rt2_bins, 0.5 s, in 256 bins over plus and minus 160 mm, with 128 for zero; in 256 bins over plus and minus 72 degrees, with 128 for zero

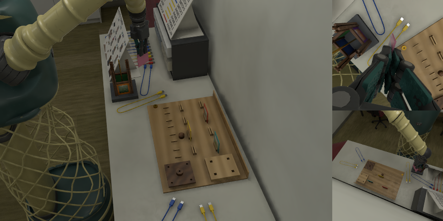R 612 65 1131, 1 -1 -100, 53 -85 1, 2. Base. Camera 367 -1327 2068, 17 70 -70, 96 -29 -5

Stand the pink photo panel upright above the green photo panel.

0 78 181 178 128 128 92 254 128 128 128
